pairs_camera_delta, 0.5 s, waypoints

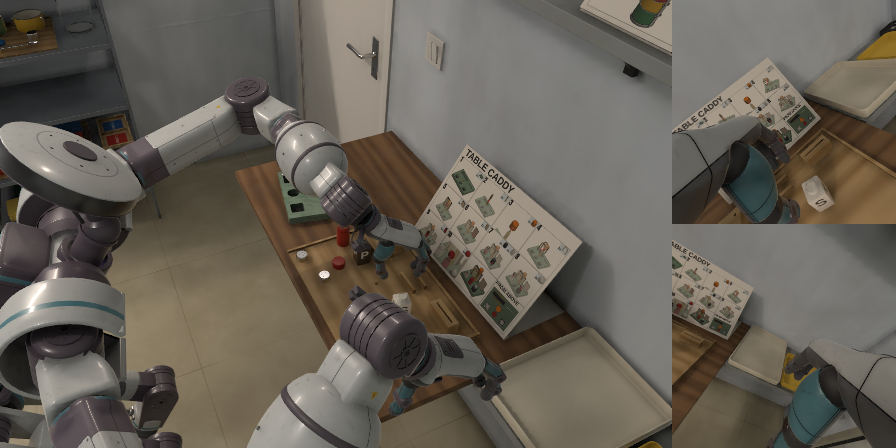R 162 264 879, 0 74 67, 96 -19 21, 119, tips 21 -14 152, 30 130 154, 6 130 155. L 151 108 1334, 6 73 68, -98 18 -11, 56, tips 21 -20 153, 34 -96 155, 9 -96 154. Camera 1122, 0 -74 -67

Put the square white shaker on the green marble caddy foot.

R: position x=+0 y=-1 z=+1 rotation rx=+0.1 ry=+0.0 rz=+0.0 thumb thumb_x=+0 thumb_y=+0 thumb_z=+0 middle middle_x=+0 middle_y=+0 middle_z=+0 | L: position x=+10 y=+35 z=+6 rotation rx=-0.1 ry=+0.3 rz=-0.3 grip=+1 thumb thumb_x=+0 thumb_y=+1 thumb_z=+0 index index_x=+0 index_y=+0 index_z=+0
